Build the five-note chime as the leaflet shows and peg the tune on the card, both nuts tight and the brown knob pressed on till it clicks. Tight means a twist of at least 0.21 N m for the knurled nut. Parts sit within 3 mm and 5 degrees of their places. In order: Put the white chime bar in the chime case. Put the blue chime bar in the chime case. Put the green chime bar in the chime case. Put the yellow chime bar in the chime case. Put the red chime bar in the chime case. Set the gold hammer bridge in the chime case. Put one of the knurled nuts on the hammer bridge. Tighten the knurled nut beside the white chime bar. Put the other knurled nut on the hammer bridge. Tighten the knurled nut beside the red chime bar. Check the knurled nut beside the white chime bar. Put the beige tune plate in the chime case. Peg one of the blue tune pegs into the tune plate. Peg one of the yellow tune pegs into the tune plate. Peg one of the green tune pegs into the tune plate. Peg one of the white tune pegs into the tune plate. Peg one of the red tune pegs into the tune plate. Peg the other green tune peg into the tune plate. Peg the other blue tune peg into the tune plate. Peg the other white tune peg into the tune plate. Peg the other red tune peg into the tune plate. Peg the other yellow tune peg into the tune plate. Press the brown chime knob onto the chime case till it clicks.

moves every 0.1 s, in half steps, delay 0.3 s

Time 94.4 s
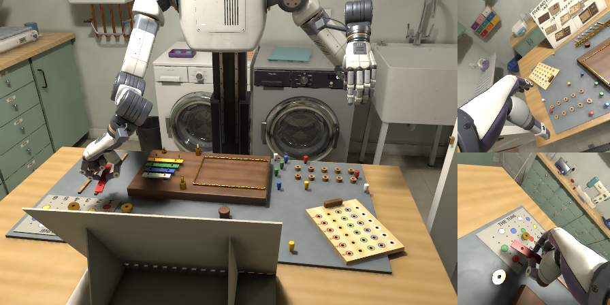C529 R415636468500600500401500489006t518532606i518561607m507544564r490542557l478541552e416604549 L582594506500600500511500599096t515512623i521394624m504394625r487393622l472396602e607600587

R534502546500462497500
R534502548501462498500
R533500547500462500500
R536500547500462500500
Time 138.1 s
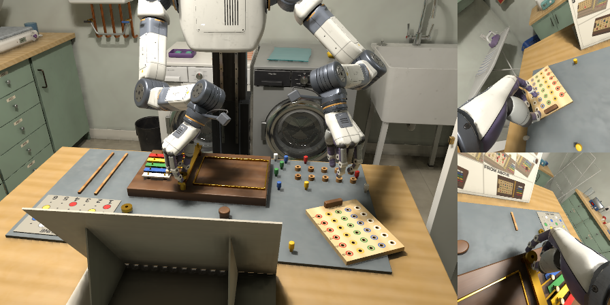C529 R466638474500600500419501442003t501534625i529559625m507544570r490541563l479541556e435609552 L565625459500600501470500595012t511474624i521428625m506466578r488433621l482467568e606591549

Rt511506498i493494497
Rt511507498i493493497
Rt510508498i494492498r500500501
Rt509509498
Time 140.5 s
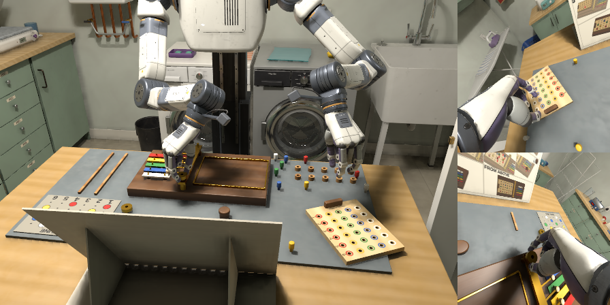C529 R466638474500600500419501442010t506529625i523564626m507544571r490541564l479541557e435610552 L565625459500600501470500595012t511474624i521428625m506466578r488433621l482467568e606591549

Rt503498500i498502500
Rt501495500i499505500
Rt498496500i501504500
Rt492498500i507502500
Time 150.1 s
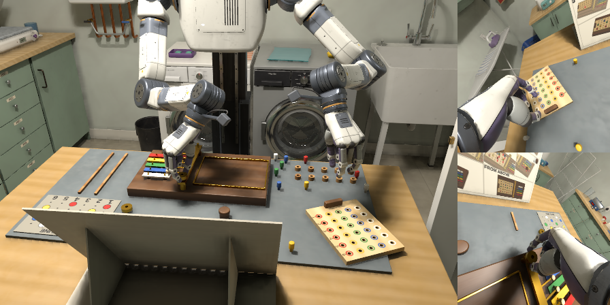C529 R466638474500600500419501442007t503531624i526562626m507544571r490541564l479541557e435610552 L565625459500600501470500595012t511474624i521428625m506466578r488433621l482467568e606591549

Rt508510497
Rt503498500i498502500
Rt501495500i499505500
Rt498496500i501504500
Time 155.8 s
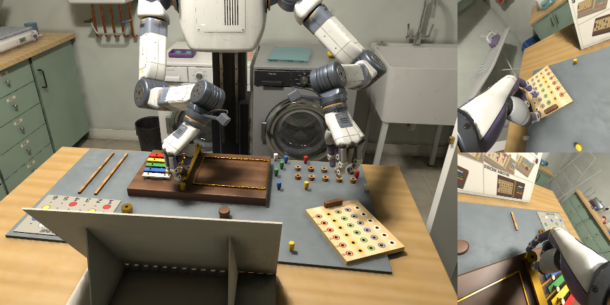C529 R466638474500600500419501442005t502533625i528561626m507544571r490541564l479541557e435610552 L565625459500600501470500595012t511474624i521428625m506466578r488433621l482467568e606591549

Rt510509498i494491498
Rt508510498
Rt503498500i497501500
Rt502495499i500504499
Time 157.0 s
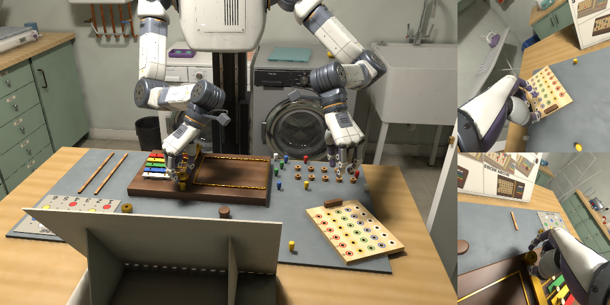C529 R466638474500600500419501442016t504525624i527567626m507544571r490541564l479541557e435610552 L565625459500600501470500595012t511474624i521428625m506466578r488433621l482467568e606591549

Rt509506500i495492498
Ri495493498
Rt509505499i495494498
Rt510505499i494494498
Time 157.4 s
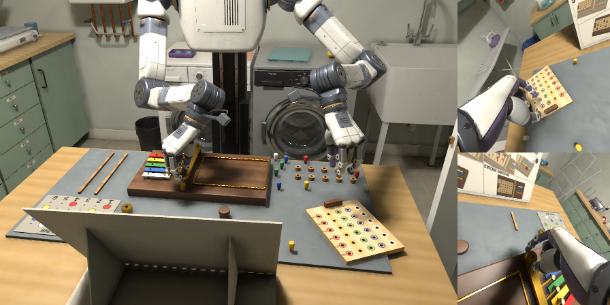C529 R466638474500600500419501442003t500534624i530559625m507544571r490541564l479541557e435610552 L565625459500600501470500595012t511474624i521428625m506466578r488433621l482467568e606591549

Rt511505498i493494497
Rt512506498i492494497
Rt512507498i493493497
Rt511509498i494492497
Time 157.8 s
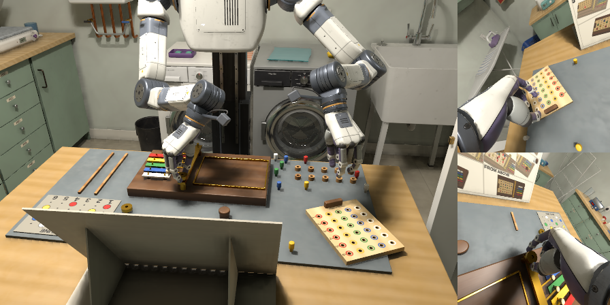C529 R466638474500600500419501442007t503531624i527562626m507544571r490541564l479541557e435610552 L565625459500600501470500595012t511474624i521428625m506466578r488433621l482467568e606591549

Rt509510497i495491497
Rt504499500i496501500
Rt502496500i498503500
Rt501495500i500504500
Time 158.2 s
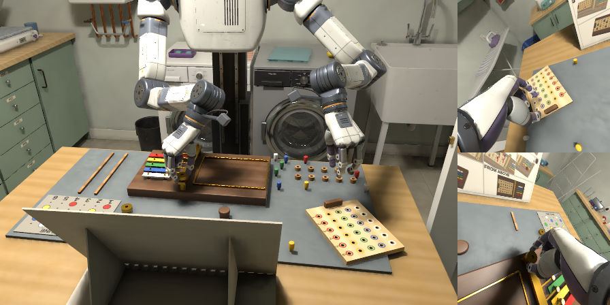C529 R466638474500600500419500442013t512527625i518566626m507544571r490541564l479541557e435610552 L565625459500600501470500595012t511474624i521428625m506466578r488433621l482467568e606591549

Rt497497500i504503500
Rt490500500i510500500
Rt485505500i515495500
Rt485508500i514492500
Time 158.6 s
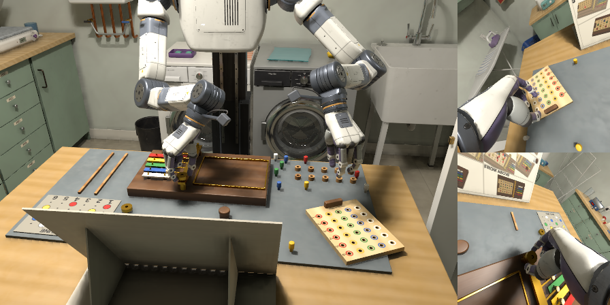C529 R466638474500600500419501442017t515524625i515568626m507544571r490541564l479541557e435610552 L565625459500600501470500595012t511474624i521428625m506466578r488433621l482467568e606591549

Rt492509499i507492499
Rt501510499i499491498
Rt508511499i494490498
Rt509509499i494490498
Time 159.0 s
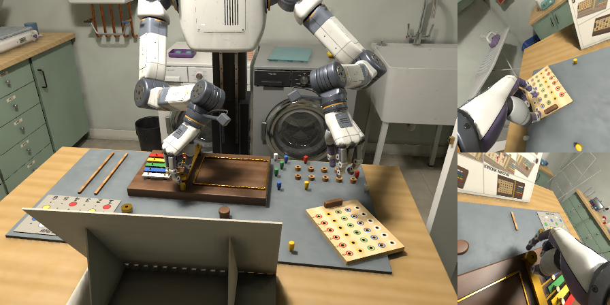C529 R466638474500600500419501442014t500526625i530565626m507544571r490541564l479541557e435610552 L565625459500600501470500595012t511474624i521428625m506466578r488433621l482467568e606591549

Rt509505500i495493498
Rt509505500i495494498
Rt510505499i494494497
Rt511505499i493494498
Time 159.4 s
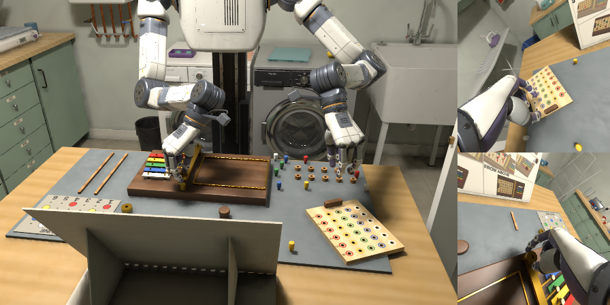C529 R466638474500600500419501442003t500534624i530559626m507544571r490541564l479541557e435610552 L565625459500600501470500595012t511474624i521428625m506466578r488433621l482467568e606591549

Rt512506498i493494497
Rt512507498i493493497
Rt512508498i494492497
Ri495491497
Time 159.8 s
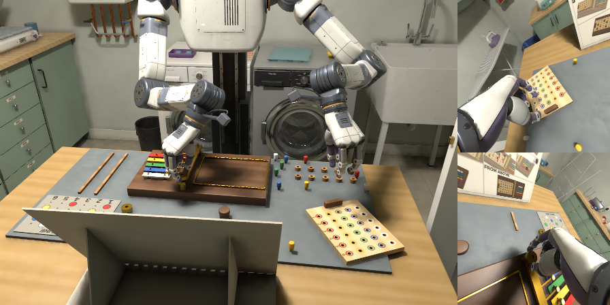C529 R466638474500600500419501442007t503531624i526562626m507544571r490541564l479541557e435610552 L565625459500600501470500595012t511474624i521428625m506466578r488433621l482467568e606591549

Rt508510497
Rt503498500i497502500
Rt502495500i499505500
Rt499496500i501504500
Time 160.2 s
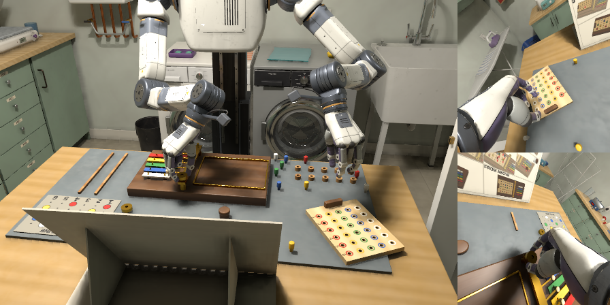C529 R465638474500600500419501442013t513527625i517566626m507544571r490541564l479541557e435610552 L565625459500600501470500595012t511474624i521428625m506466578r488433621l482467568e606591549

Rt493498500i507502500
Rt486503500i513497500
R500502500t484507500i515493500
Rt489509500i510492500
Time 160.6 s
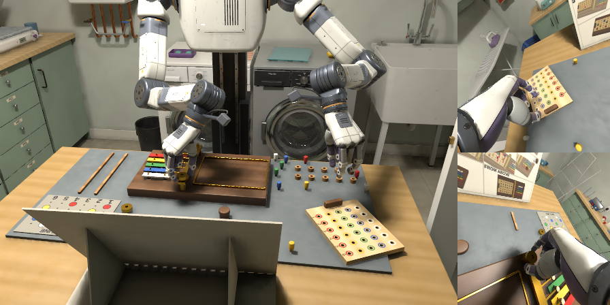C529 R466638474500600500419501442019t514523625i516570626m507544571r490541564l479541557e435610552 L565625459500600501470500595012t511474624i521428625m506466578r488433621l482467568e606591549

Rt498509499i503492499
Rt506511499i496490498
Rt509510499i494489498
Rt509506500i495493498
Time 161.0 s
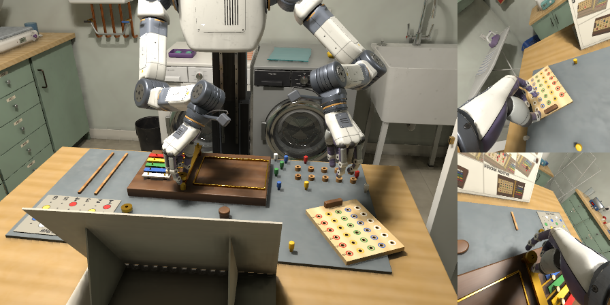C529 R466639474500600500419501442009t497530625i532563626m507544571r490541564l479541557e435610552 L565625459500600501470500595012t511474624i521428625m506466578r488433621l482467568e606591549

Rt509505500i495493498
Rt509505499i494494497
Rt510505499i493494497
Rt511505498i492494497
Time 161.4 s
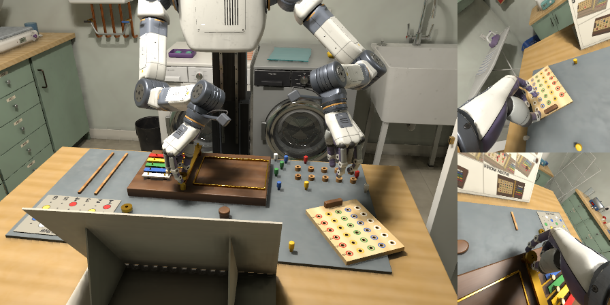C529 R466639474500600500419501442003t501534625i530560626m507544571r490541564l479541557e435610552 L565625459500600501470500595012t511474624i521428625m506466578r488433621l482467568e606591549

Rt512506498i493493497
Rt512507498i493492497
Rt511509497i495491497
Ri496491497
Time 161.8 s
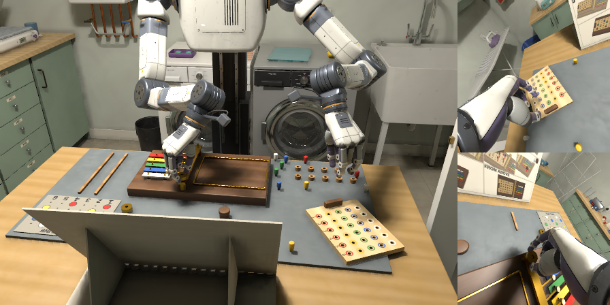C529 R466639474500600500419501442008t504530625i525563626m507544571r490541564l479541557e435610552 L565625459500600501470499595012t511474624i521428625m506466578r488433621l482467568e606591549

Rt503499500i497501500
Rt502496500i499504500
Rt500495500i500504500
Rt496497500i505502500
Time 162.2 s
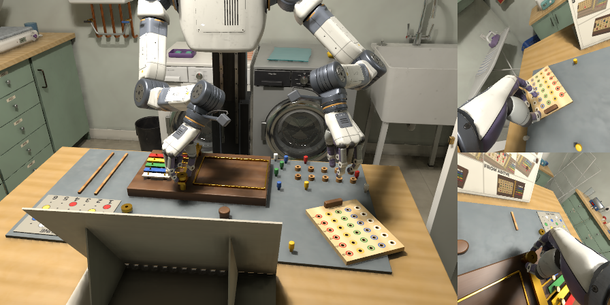C529 R466639474500600500419501442013t514527624i516566625m507544571r490541564l479541557e435610552 L565625459500600501470500595012t511474624i521428625m506466578r488433621l482467568e606591549

Rt489501500i511499500
Rt485506500i515495500
Rt486508500i513493500
Rt494509500i506492500
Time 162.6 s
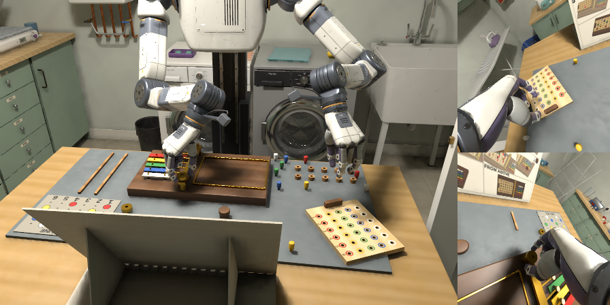C529 R466639474500600500419501442019t513523624i518570626m507544571r490541564l479541557e435610552 L565625459500600501470500595012t511474624i521428625m506466578r488433621l482467568e606591549

Rt502510500i498490499
Rt508511499i494489497
Rt509507500i494492498
hold
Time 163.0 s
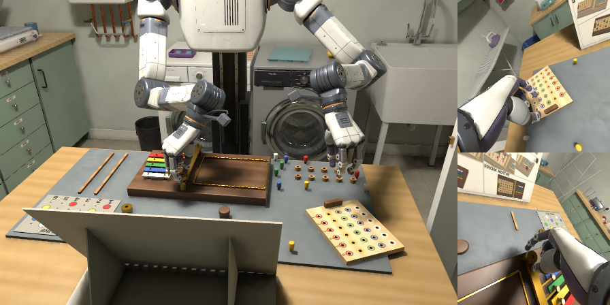C529 R466639474500600500419501442007t498531625i532562626m507544571r490541564l479541557e435610552 L565625459500600501470500595012t511474624i521428625m506466578r488433621l482467568e606591549

Rt509505499i495494497
Rt510505499i494494497
Rt511505498i493494497
Rt511505498i492494497
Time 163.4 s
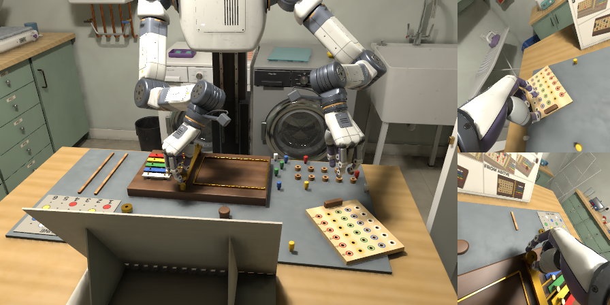C529 R466639474500600500419501442004t501533625i529560626m507544571r490541564l479541557e435610552 L565625459500600501470500595012t511474624i521428625m506466578r488433621l482467568e606591549

Rt512507498i493493497
Rt511508498i493492498
Rt510509498
Rt505499500i496500500
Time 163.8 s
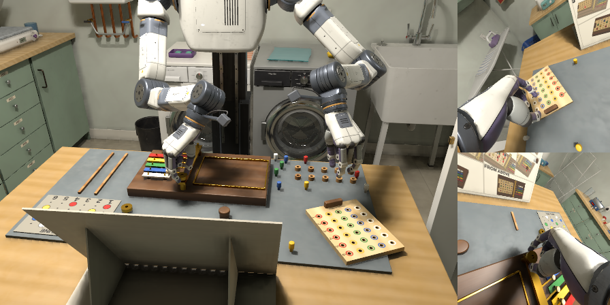C529 R466639474500600500419501442011t507529624i522564626m507544571r490541564l479541557e435610552 L565625459500600501470499595012t511474624i521428625m506466578r488433621l482467568e606591549

Rt502497499i498502499
Rt501495499i499504499
Rt498496500i503503500
Rt492499500i509501500
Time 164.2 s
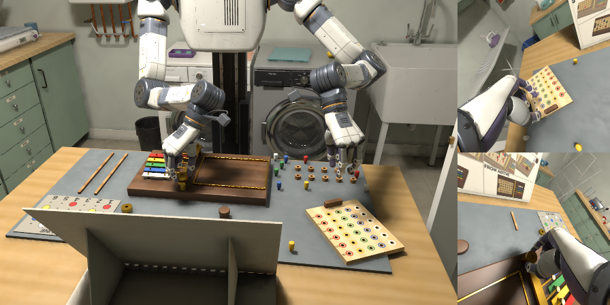C529 R466639474500600500419500442014t515526625i515567626m507544571r490541564l479541557e435610552 L565625459500600501470500595012t511474624i521428625m506466578r488433621l482467568e606591549

Rt486504500i514496500
Rt484508500i514493500
Rt490509500i508492500
Rt499510500i501491499
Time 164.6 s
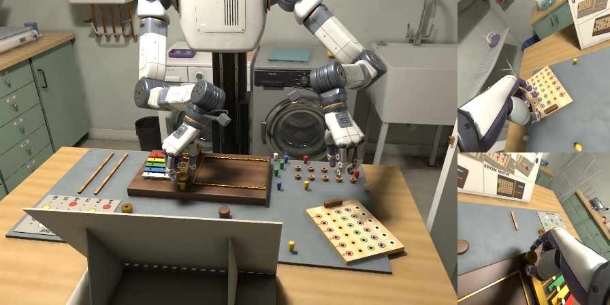C529 R466639474500600500419501442019t510523624i521569626m507544571r490541564l479541557e435610552 L565625459500600501470500595012t511474624i521428625m506466578r488433621l482467568e606591549

Rt506511499i495490498
Rt509510499i494490497
Rt509505500i495493498
Ri495494498
